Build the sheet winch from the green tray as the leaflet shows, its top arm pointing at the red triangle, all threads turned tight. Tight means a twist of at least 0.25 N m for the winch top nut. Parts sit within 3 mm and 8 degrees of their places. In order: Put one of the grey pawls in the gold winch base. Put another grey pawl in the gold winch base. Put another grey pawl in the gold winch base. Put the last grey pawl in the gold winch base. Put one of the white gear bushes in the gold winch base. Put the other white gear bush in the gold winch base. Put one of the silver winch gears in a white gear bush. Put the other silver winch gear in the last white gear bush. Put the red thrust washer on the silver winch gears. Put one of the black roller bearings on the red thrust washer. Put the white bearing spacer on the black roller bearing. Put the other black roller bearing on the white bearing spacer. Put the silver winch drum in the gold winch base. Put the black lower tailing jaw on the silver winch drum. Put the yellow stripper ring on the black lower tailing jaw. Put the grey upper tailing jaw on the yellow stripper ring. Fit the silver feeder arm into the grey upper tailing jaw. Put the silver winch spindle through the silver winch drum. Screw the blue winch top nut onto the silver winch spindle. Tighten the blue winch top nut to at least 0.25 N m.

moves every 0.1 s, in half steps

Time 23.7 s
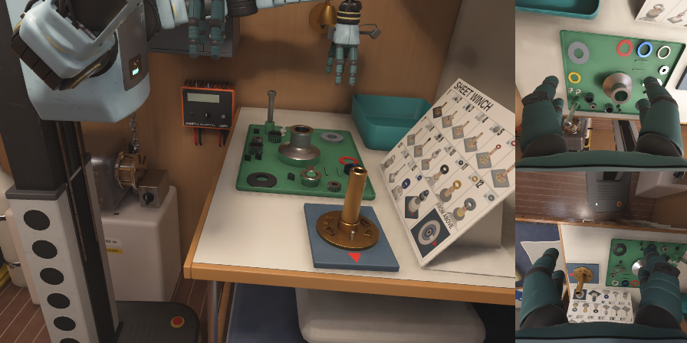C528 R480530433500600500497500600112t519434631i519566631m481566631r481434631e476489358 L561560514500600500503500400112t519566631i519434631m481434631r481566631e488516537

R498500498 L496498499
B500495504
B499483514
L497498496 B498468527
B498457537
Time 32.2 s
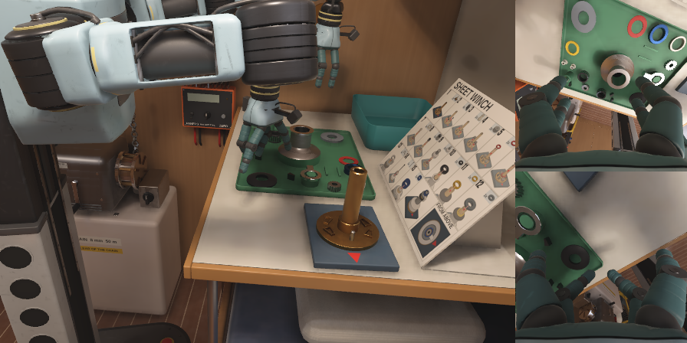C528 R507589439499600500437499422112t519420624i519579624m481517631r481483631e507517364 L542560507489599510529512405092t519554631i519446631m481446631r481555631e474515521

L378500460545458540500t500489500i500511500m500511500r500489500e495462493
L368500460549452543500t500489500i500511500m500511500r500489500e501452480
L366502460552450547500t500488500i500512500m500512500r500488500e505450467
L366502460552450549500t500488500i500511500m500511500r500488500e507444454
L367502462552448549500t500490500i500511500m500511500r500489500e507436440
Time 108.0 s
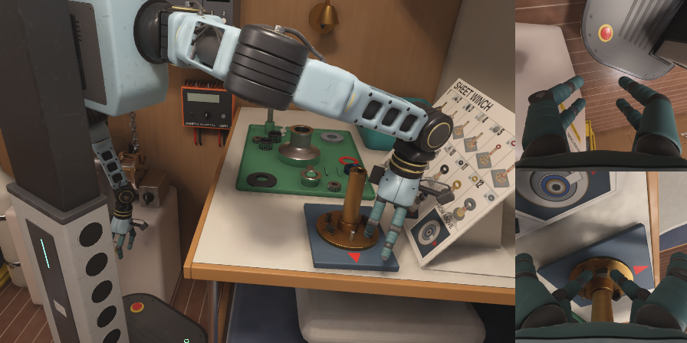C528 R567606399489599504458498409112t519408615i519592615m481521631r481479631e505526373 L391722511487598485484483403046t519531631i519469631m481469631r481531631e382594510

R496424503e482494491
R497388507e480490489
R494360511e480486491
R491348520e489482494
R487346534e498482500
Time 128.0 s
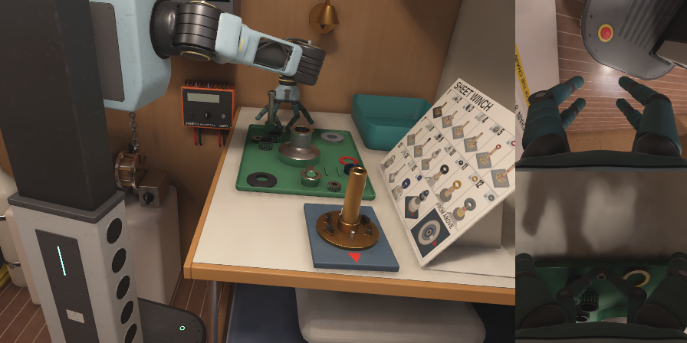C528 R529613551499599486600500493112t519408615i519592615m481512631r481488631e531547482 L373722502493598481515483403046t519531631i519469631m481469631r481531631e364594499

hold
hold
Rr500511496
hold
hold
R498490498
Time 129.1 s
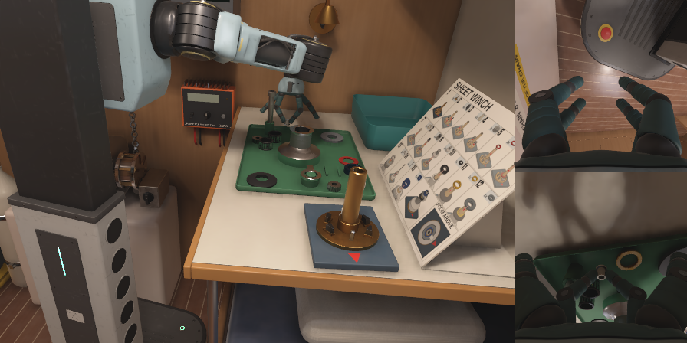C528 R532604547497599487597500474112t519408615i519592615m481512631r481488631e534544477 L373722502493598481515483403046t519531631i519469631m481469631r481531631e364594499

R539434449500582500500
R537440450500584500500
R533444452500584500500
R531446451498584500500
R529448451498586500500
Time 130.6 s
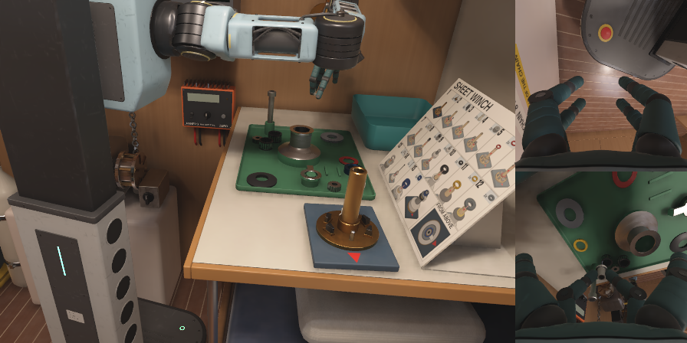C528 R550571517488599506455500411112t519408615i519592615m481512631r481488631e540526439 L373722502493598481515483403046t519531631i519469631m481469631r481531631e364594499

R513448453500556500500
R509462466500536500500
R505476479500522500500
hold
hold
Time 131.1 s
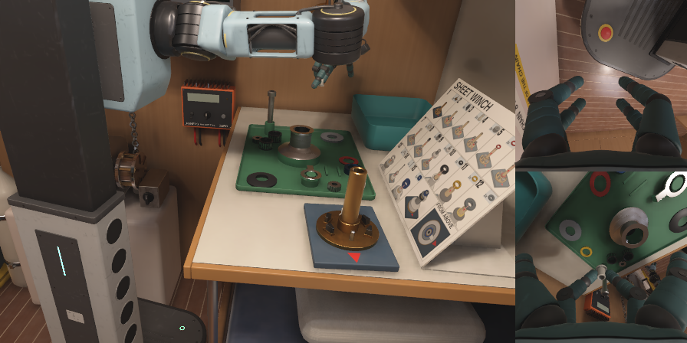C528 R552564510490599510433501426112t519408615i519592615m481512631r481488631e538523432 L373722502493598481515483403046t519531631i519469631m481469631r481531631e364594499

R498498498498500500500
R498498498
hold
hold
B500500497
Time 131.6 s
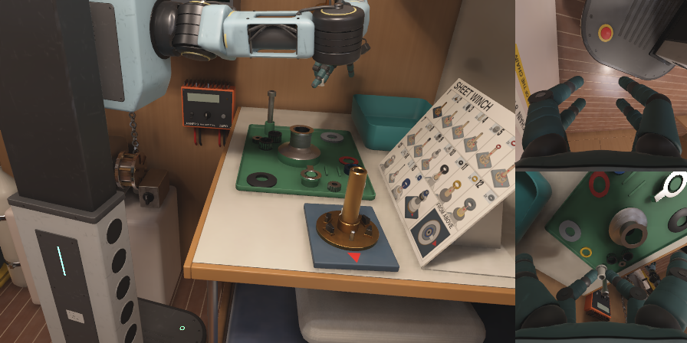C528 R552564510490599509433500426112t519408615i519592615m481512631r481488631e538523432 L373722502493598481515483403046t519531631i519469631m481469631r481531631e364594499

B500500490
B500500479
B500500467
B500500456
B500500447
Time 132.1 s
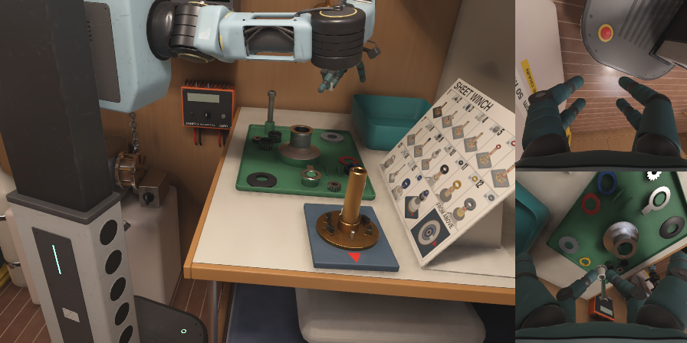C528 R558564496491599510426500433112t519408615i519592615m481512631r481488631e536523420 L378722505491598482505483402046t519531631i519469631m481469631r481531631e369594503

R498498498502500500500 B500500440
B500500433
B500501427
B500500424
B500500423
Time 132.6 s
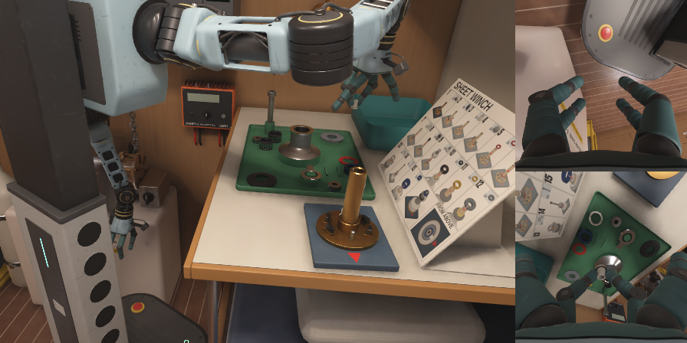C528 R564564457494599513411500455112t519408615i519592615m481512631r481488631e524522388 L393722512487598485480483404046t519531631i519469631m481469631r481531631e384594512

B500500423
B500500425
B500500429
B500500434
B500500441
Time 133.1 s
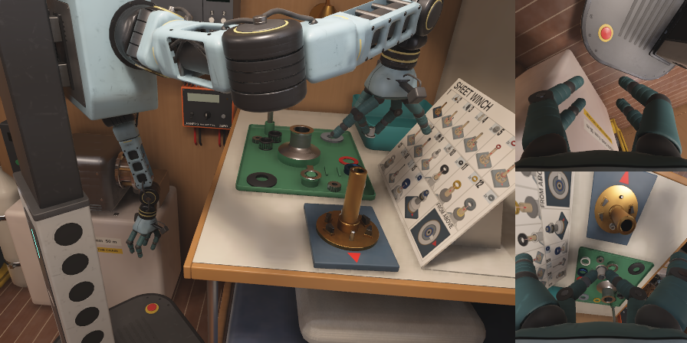C528 R560564414498599514402500481112t519408615i519592615m481512631r481488631e502523360 L411722514483598490454483413046t519531631i519469631m481469631r481531631e402594517

B500500449
B500500458
B500500468
B500500479
B500500491
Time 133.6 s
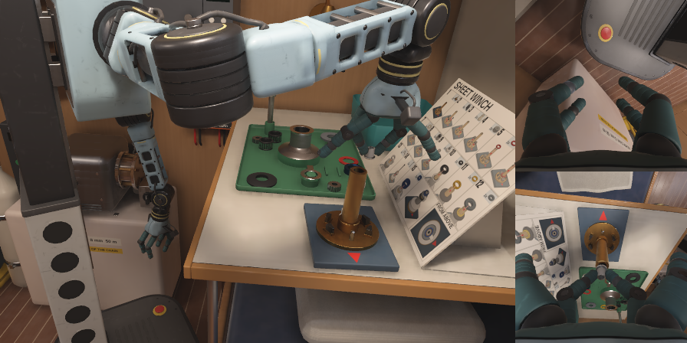C528 R554564392500599514400500496112t519408615i519592615m481512631r481488631e488523347 L420722514481598492441483421046t519531631i519469631m481469631r481531631e412594518

hold
hold
R496500501 B500500500
R496508501
R496536499
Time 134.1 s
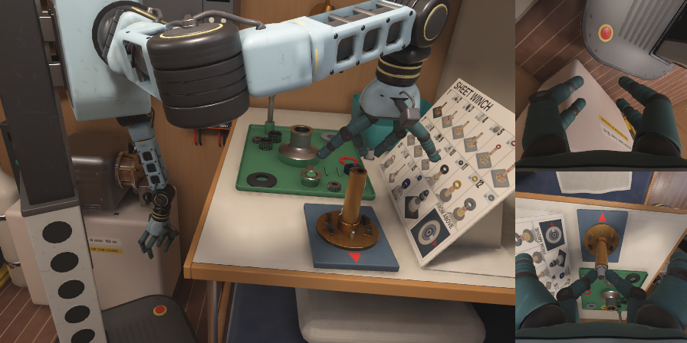C528 R553564392500599514400500496112t519408615i519592615m481512631r481488631e488523347 L421722514481598492441483421046t519531631i519469631m481469631r481531631e413594518

R496568499
R496600499
R496620499
R494630499
R494626501
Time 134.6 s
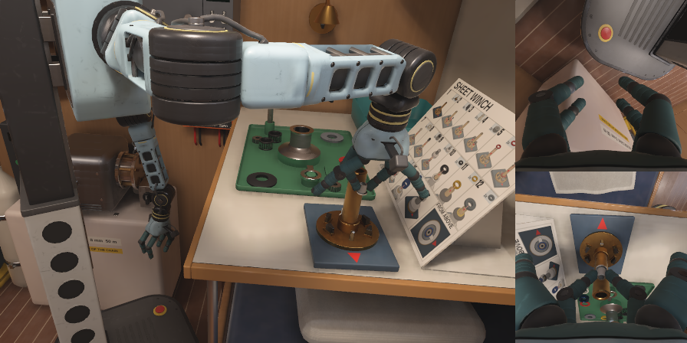C528 R553584391499599514400500496112t519408615i519592615m481512631r481488631e487523346 L421722514482598492441483421046t519531631i519469631m481469631r481531631e413594518

R494604501500502498500
R496578499
R496548499
R496526501
hold
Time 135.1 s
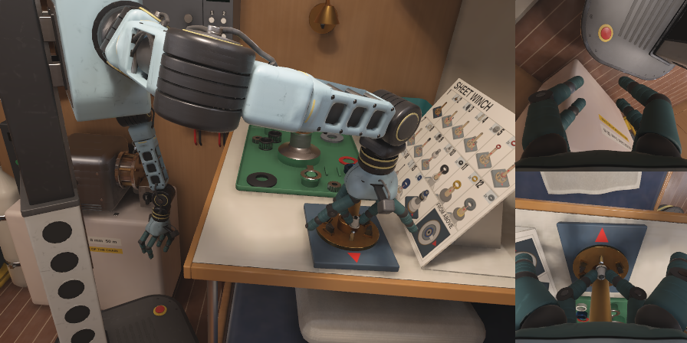C528 R553599391500599514400500497112t519408615i519592615m481512631r481488631e489524347 L421722514482598492441483421046t519531631i519469631m481469631r481531631e413594518

hold
R498500500
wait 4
R496500501
R498506500500500502500
R498510500
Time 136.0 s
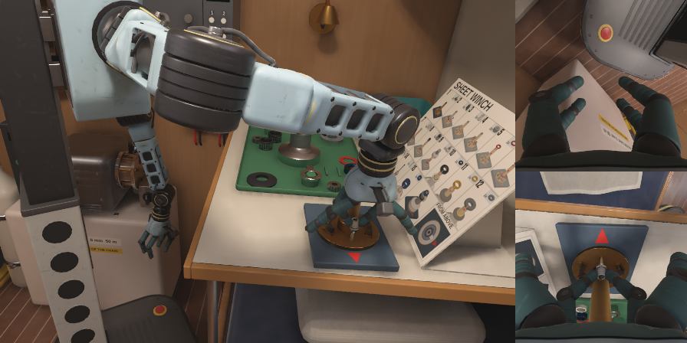C528 R553600391500599514400500497112t519408615i519592615m481512631r481488631e489525347 L421722514482598492441483421046t519531631i519469631m481469631r481531631e413594518

R498512502
R498514500
R498514500
R498514500500500500500
R498512500
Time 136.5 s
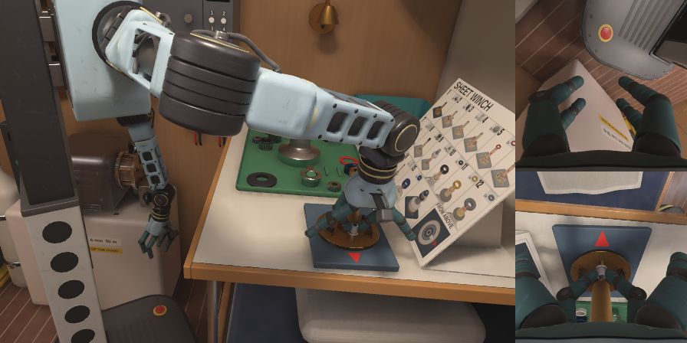C528 R553604391499599514400499497112t519408615i519592615m481512631r481488631e490526348 L421722514482598492441483421046t519531631i519469631m481469631r481531631e413594518

R496512501
R496514501
R498514502
R498514502
R498510500
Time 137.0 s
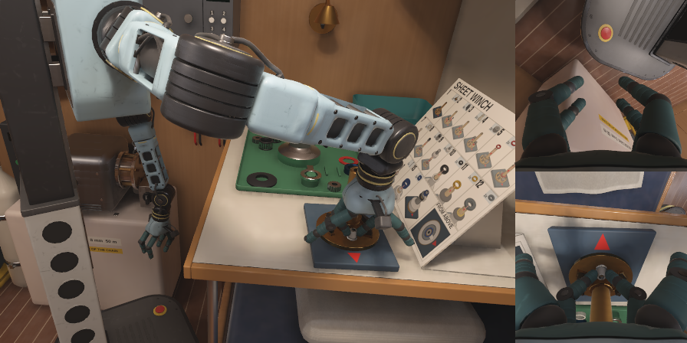C528 R553607391499599514400499497112t519408615i519592615m481512631r481488631e491526348 L421722514482598492441483421046t519531631i519469631m481469631r481531631e413594518

hold
hold
R496500501
hold
hold
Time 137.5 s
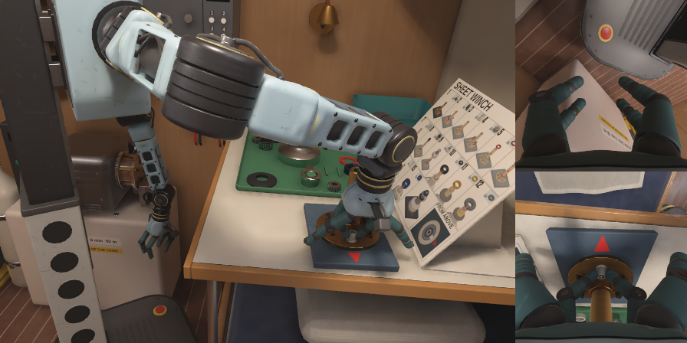C528 R553608391499599514400499497112t519408615i519592615m481512631r481488631e491527348 L421722514482598492441483421046t519531631i519469631m481469631r481531631e413594518

Rm500508500r500493500
Rm500506499r500494499
hold
Rm500507499r500493499
Rm500510500r500490500
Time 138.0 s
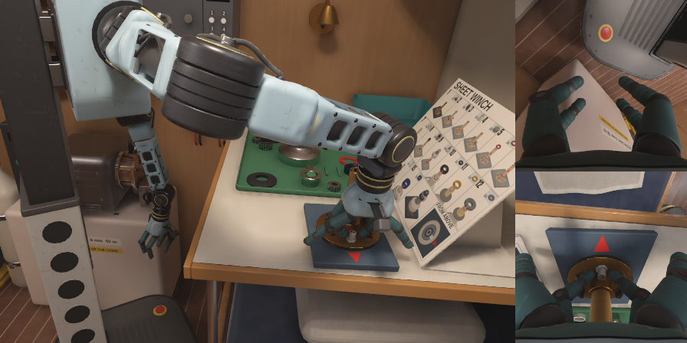C528 R553608391499599514400499497112t519408615i519592615m481520630r481481630e491527348 L421722514481598492441483421046t519531631i519469631m481469631r481531631e413594518

Rm500510501r500489501
hold
hold
hold
R498486500
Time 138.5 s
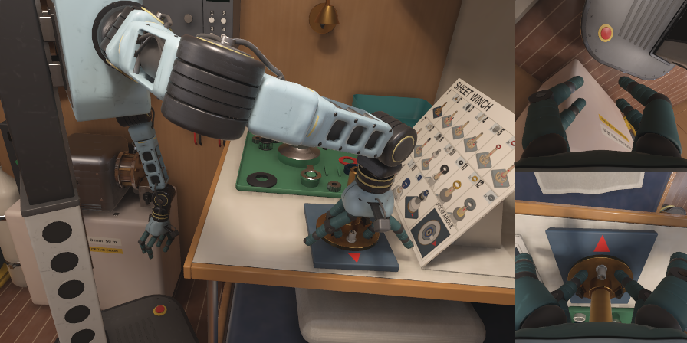C528 R553608391499599514400499497112t519408615i519592615m481528631r481472631e491527348 L421722514482598492441483421046t519531631i519469631m481469631r481531631e413594518

R498468500500498500500
R500430502500488500500
R503394506500476500500
R506366513500460500500
R507352519500448500500
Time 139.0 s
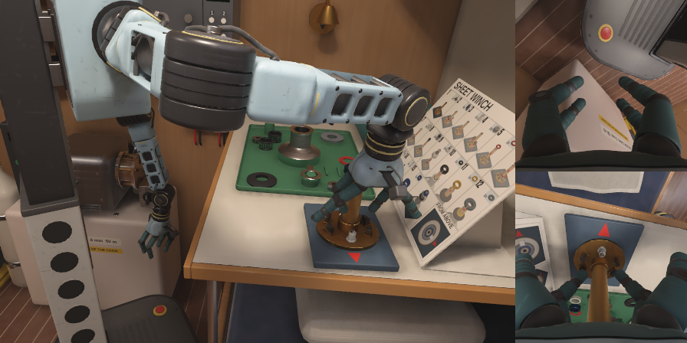C528 R554590392497599514402500482112t519408615i519592615m481528631r481472631e489524348 L421722514482598492441483421046t519531631i519469631m481469631r481531631e413594518

R509348533500436500500
R510350549500428500500
R512366577500422500500
R512390603500418500500e593534577
R512436632500414500500e598532594
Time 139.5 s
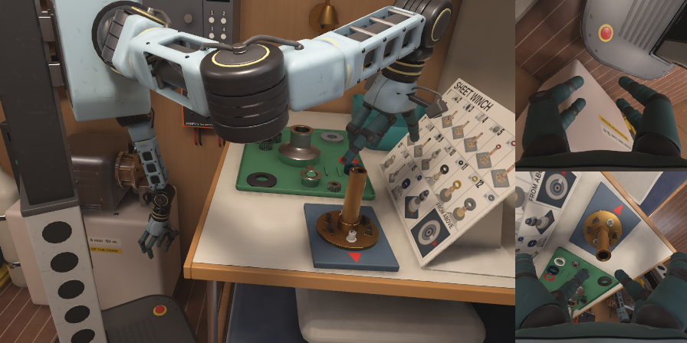C528 R557564405491599511423500436112t519408615i519592615m481528631r481472631e500529355 L421722514482598492441483421046t519531631i519469631m481469631r481531631e413594517

R511482648500412500500
R510526656500410500500
R508556655500410500500
R504580645500412498500
R503598635502414498500
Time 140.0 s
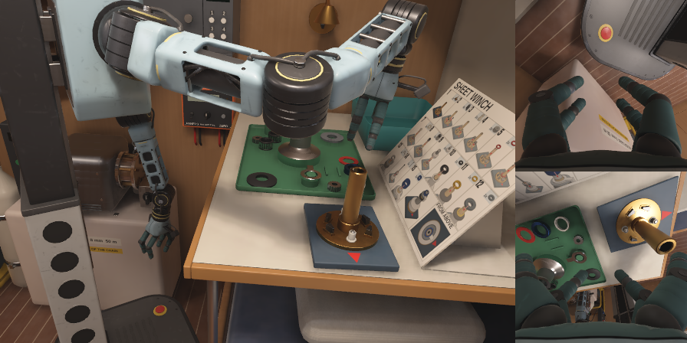C528 R559572435486599503474499403112t519408615i519592615m481528631r481472631e516536377 L421722514481598492441483421046t519531631i519469631m481469631r481531631e413594517

R501614621502418498500
R500628605502424498500
R499638583502432498500
R495640561502440498500
R496620539502454498500
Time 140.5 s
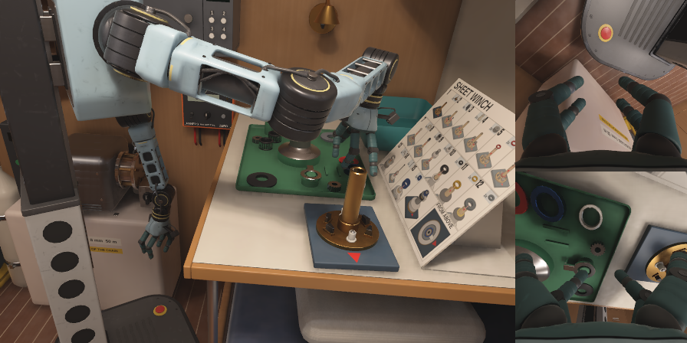C528 R560595453486599497520499402112t519408615i519592615m481528631r481472631e520544394 L421722514482598492441483421046t519531631i519469631m481469631r481531631e413594517

R495592521502468498500
R497558509502482498500
R496534503
hold
R496508501500498500500
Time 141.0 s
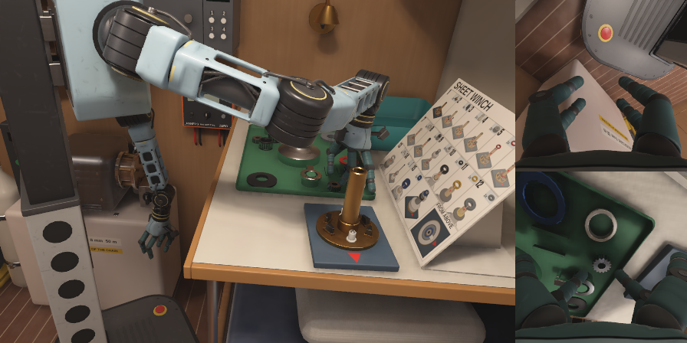C528 R559608455487599495534500406112t519408615i519592615m481528631r481472631e520549397 L421722514482598492441483421046t519531631i519469631m481469631r481531631e413594516

R498502500
hold
hold
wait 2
R496504499
R495512497
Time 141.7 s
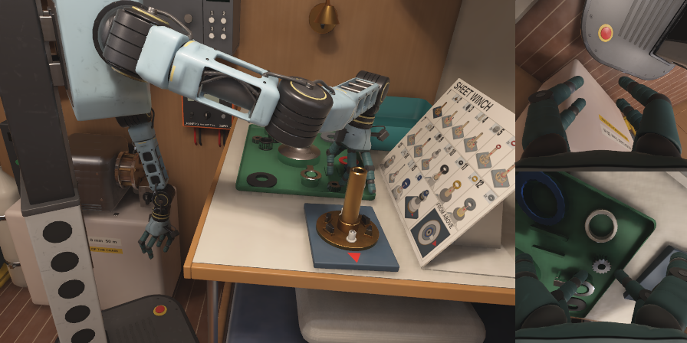C528 R559608455487599495534500406112t519408615i519592615m481528631r481472631e520549398 L421722514482598492441483421046t519531631i519469631m481469631r481531631e413594517

R497522496
R498526498
R498522500502500498500
R498516500
hold
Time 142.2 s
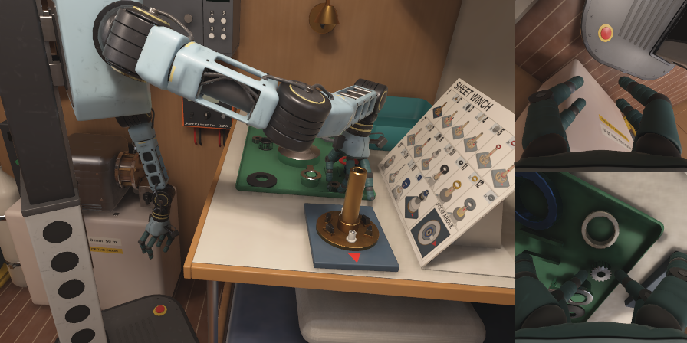C528 R559613455487599495534500406112t519408615i519592615m481528631r481472631e519550398 L421722514482598492441483421046t519531631i519469631m481469631r481531631e413594517

hold
hold
R498500500
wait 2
Rm500487500r500513500
hold
Rm500487500r500513500
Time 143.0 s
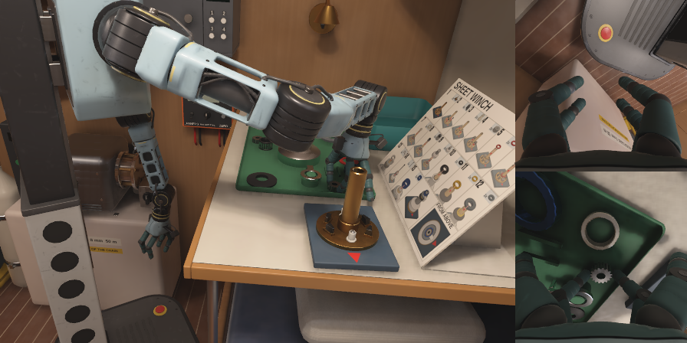C528 R559613455488599496534500406112t519408615i519592615m481522632r481478632e519551397 L421722514482598492441483421046t519531631i519469631m481469631r481531631e413594517

Rm500488499r500513499
Rm500484497r500515498
Rr500515497
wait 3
R498492498
R497480494500498500500
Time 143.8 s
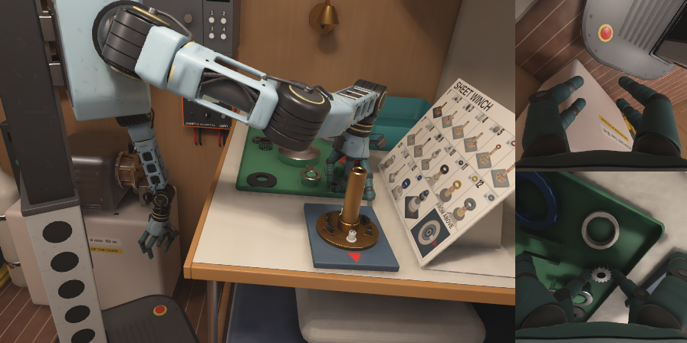C528 R559613455487599496534500406112t519408615i519592615m481521633r481479634e519551397 L421722514482598492441483421046t519531631i519469631m481469631r481531631e413594517

R494456477500482500500
R491438455500460500500
R487434431500440500500
R485444419500426500500
R482458412500418500500
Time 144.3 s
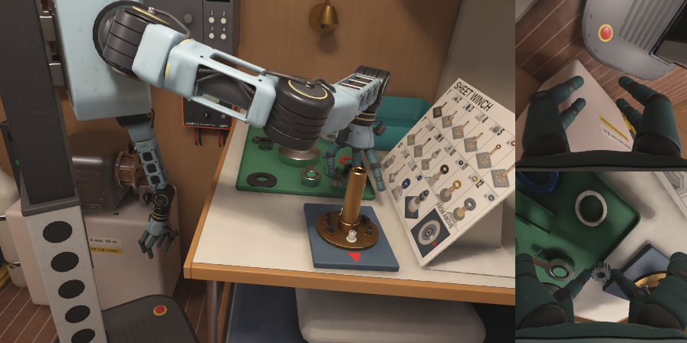C528 R558603446490599493559500419112t519408615i519592615m481521634r481478634e518546388 L421722514482598492441483421046t519531631i519469631m481469631r481531631e413594517

R480468410498414500500
R479474404498412502500
R478480400498414502500
R480492410498428502500
R484504426498446502500
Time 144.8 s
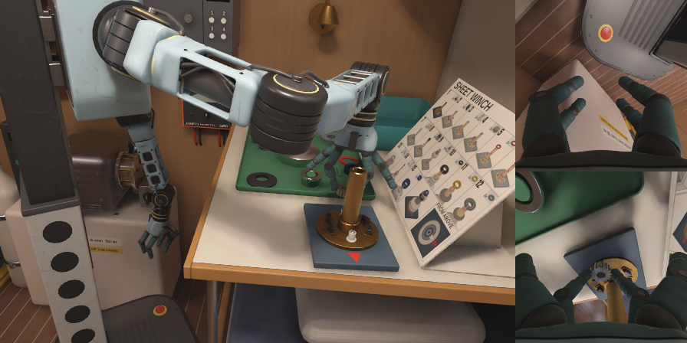C528 R555598427496599488594500465112t519408615i519592615m481521634r481478634e512540371 L421722514482598492441483421046t519531631i519469631m481469631r481531631e413594517

R488510451500468500500
R494512475500482500500
hold
hold
hold
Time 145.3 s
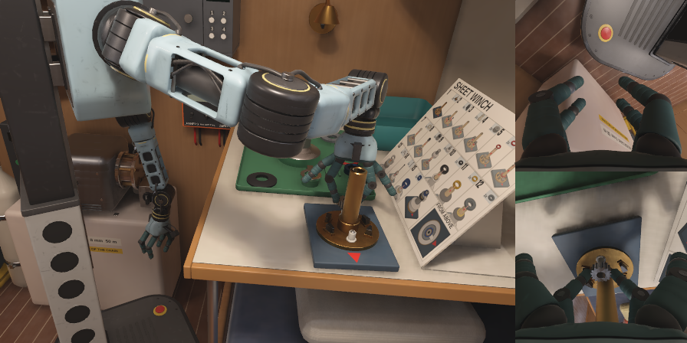C528 R554600421497599487598500480112t519408615i519592615m481521634r481478634e509539367 L421722514481598492441483421046t519531631i519469631m481469631r481531631e413594517

R496498501498500500500
hold
hold
R498498500500500500500
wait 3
R496502501500496500500
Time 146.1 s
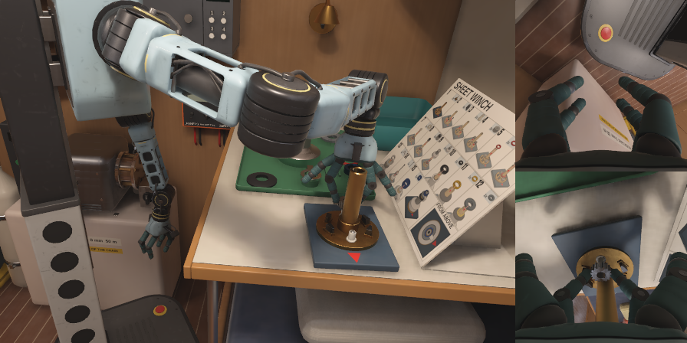C528 R554601420497599487598500480112t519408615i519592615m481521634r481478634e509539367 L421722514481598492441483421046t519531631i519469631m481469631r481531631e413594517

R496508503500492500500
R496512503
R496512503
R496512501500498500500
R496512501
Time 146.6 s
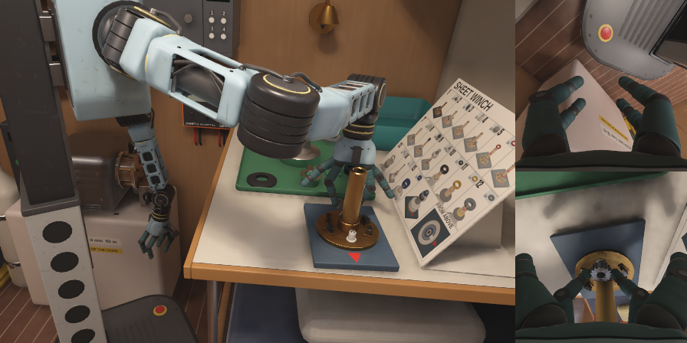C528 R554603421497599487599500483112t519408615i519592615m481521634r481478634e510540367 L421722514481598492441483421046t519531631i519469631m481469631r481531631e413594517

R498514500
R498514500
R498518498
R498520498
R498516498
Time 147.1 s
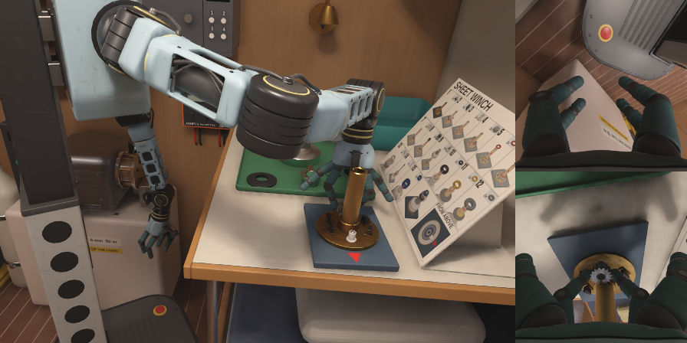C528 R554605421497599487599500483112t519408615i519592615m481521633r481478634e510541367 L421722514482598492441483421046t519531631i519469631m481469631r481531631e413594517

hold
hold
hold
R498506500m500508500r500494500
Rm500513500r500490500
Rm500515499r500486499
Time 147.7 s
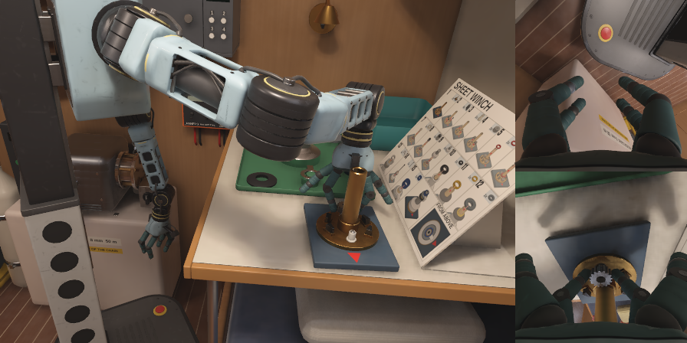C528 R554607421497599487599501483112t519408615i519592615m481525633r481475634e510541368 L421722514482598492441483421046t519531631i519469631m481469631r481531631e413594517

Rm500510499r500492499
Rm500500499r500500499
Rm500495499r500504499
R496498501r500505499
Rr500503499
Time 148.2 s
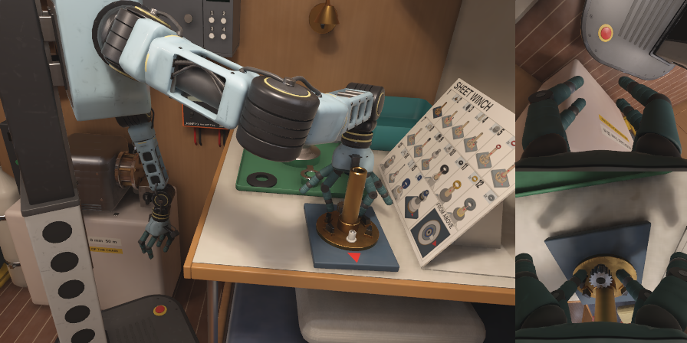C528 R554607421497599487599501483112t519408615i519592615m481530632r481470632e510541367 L421722514482598492441483421046t519531631i519469631m481469631r481531631e413594517

Rm500498499
hold
Rr500500499
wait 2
R498492500
R498484500
R498474500
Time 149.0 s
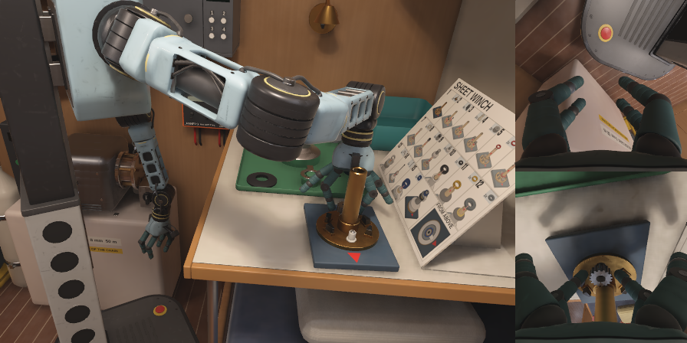C528 R554606421497599487599501483112t519408615i519592615m481528631r481472631e509541367 L421722514481598492441483421046t519531631i519469631m481469631r481531631e413594517

R498468500
R498470500
R498476498
hold
hold
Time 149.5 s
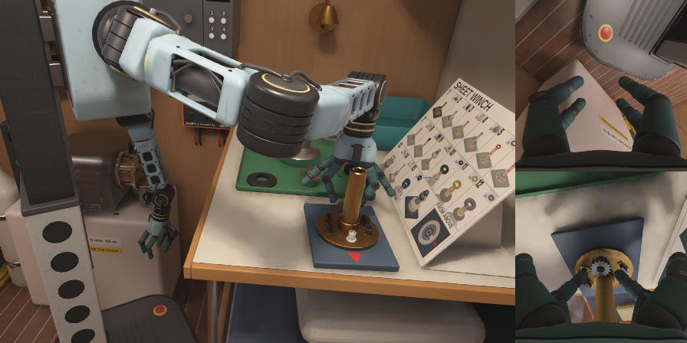C528 R554601420497599487599500483112t519408615i519592615m481528631r481472631e509539367 L421722514481598492441483421046t519531631i519469631m481469631r481531631e413594517

hold
hold
Rm500492500r500508500
Rm500487500r500513500
Rm500487500
Rm500490500r500511500
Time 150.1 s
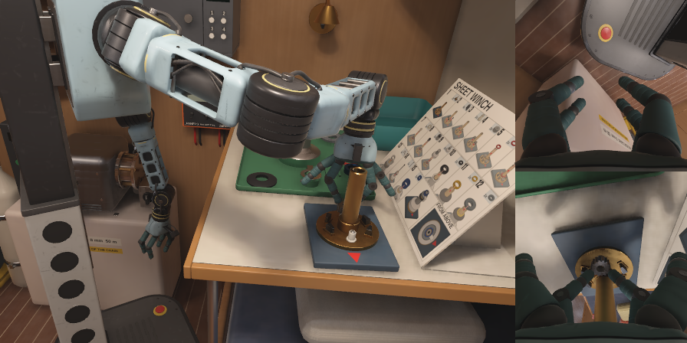C528 R554601420497599487599501483112t519408615i519592615m481517631r481483631e509539367 L421722514482598492441483421046t519531631i519469631m481469631r481531631e413594517

Rr500506500
hold
hold
Rm500499500
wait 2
R496500503
R496504503
R496510501
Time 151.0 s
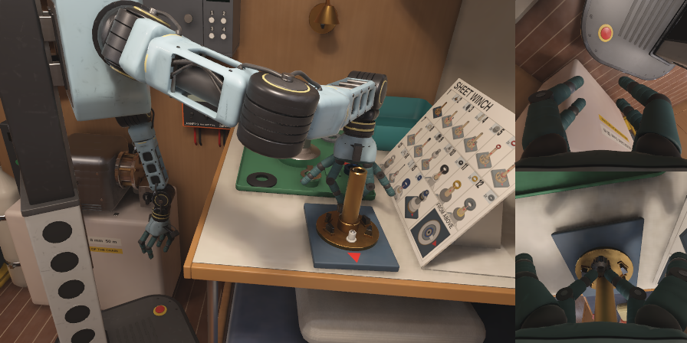C528 R554601421497599487599501483112t519408615i519592615m481513631r481487631e509539367 L421722514482598492441483421046t519531631i519469631m481469631r481531631e413594517

R498512500
R498516500
R498520498
R500520498
R498518498
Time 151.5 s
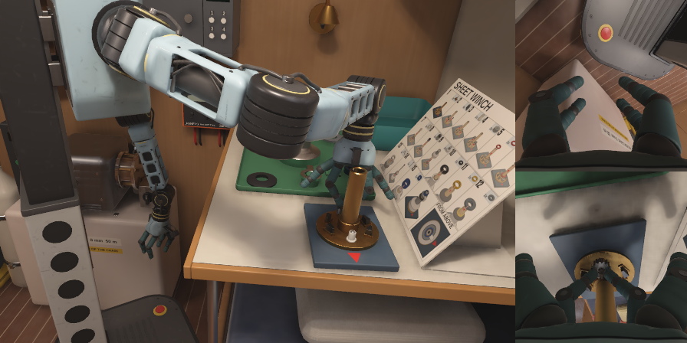C528 R554603421497599487599500483112t519408615i519592615m481512631r481487631e510540367 L421722514482598492441483421046t519531631i519469631m481469631r481531631e413594517

R498522498r500501500
R498526498r500501501
R500530498m500500501r500501502
R500534498r500501503
R500536498m500500502
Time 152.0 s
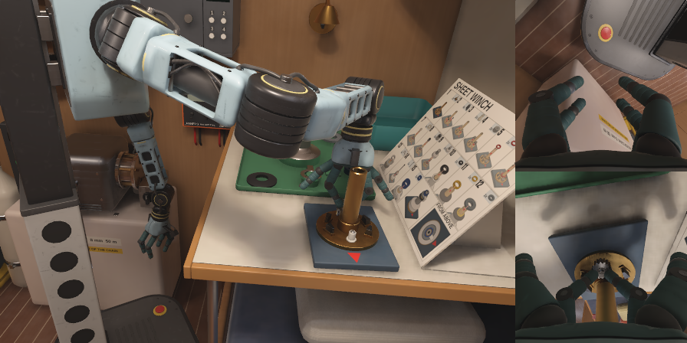C528 R553604421498599486599500483112t519408615i519592615m481512630r481488631e510541368 L420722514482598492441483421046t519531631i519469631m481469631r481531631e413594517

R500540498
R502544498
R506504497500500502500
R506504497502500502500m500501501r500497500
Rr500494500
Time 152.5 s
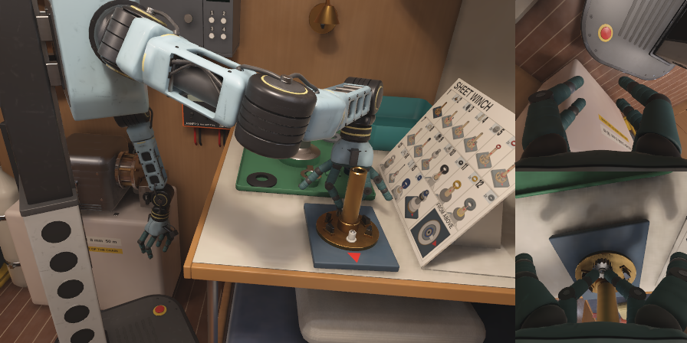C528 R553604421498599485599500483112t519408615i519592615m481512631r481490632e510541368 L420722514482598492441483421046t519531631i519469631m481469631r481531631e413594517

Rr500494499
Rm500506501r500495499
Rm500509503
R496502499m500512503r500499501
R496490499
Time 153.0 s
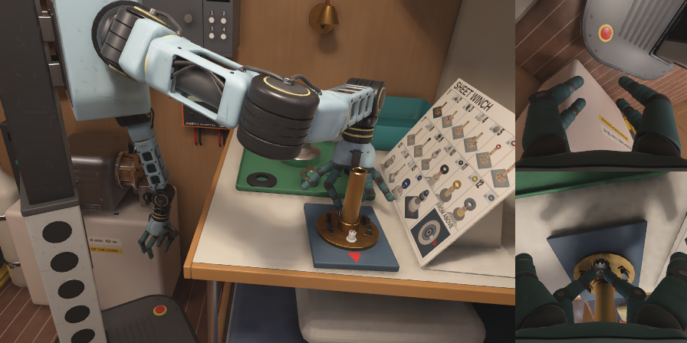C528 R554605421497599486599500483112t519408615i519592615m481510630r481484630e510541368 L421722514482598492441483421046t519531631i519469631m481469631r481531631e413594517

R496478499m500504502r500504501
R498478498m500501502
Rm500496500
Rm500496499
hold
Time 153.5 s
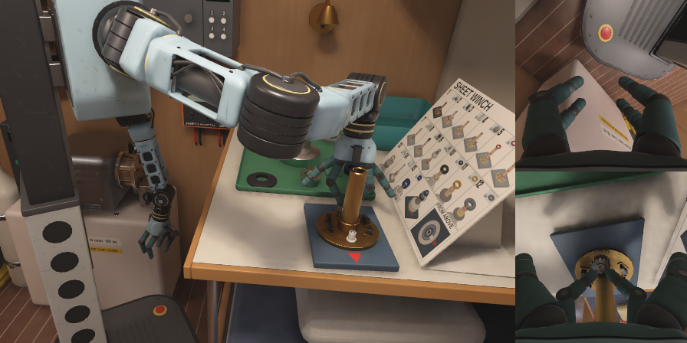C528 R554602420497599487599500483112t519408615i519592615m481514632r481487631e509540367 L421722514482598492441483421046t519531631i519469631m481469631r481531631e413594517

hold
R497486505500502500500
R492474515500506500500
R479458548500518500500
R465452584500532500500
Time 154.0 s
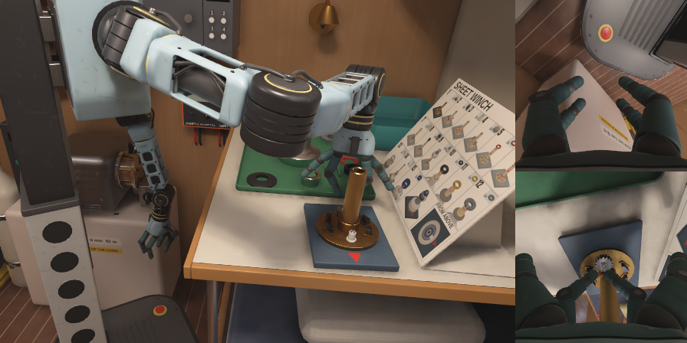C528 R552597424497599487597500478112t519408615i519592615m481513631r481488631e510540368 L421722514482598492441483421046t519531631i519469631m481469631r481531631e413594517

R453456617500546500500
R448464634500556500500
R445474640500566500500
R443482640500572500500
R441488641500578500500
